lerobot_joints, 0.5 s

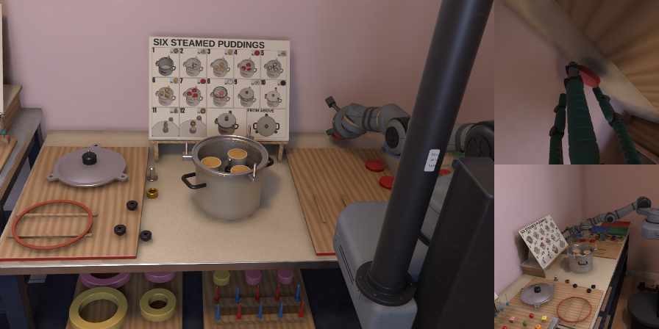R joints 46 -58 108 9 -72 24 161, 892 -54 53, 83 -15 -54, -53 10 -84, 70. Torso joints 806. Base. Camera -600 474 864, 83 -12 -54, -10 -99 7
{"j1.pos": 45.7, "j2.pos": -57.8, "j3.pos": 107.6, "j4.pos": 8.5, "j5.pos": -72.2, "j6.pos": 23.6, "j7.pos": 161.3, "grip.pos": 55, "t1.pos": 806.3, "forward.pos": 0.0, "left.pos": 0.0, "turn_left.pos": 0.0}

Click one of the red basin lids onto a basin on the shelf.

{"j1.pos": 57.1, "j2.pos": -71.9, "j3.pos": 100.4, "j4.pos": 12.7, "j5.pos": -68.3, "j6.pos": 27.7, "j7.pos": 156.1, "grip.pos": 52, "t1.pos": 807.0, "forward.pos": 0.0, "left.pos": 0.1, "turn_left.pos": 0.0}
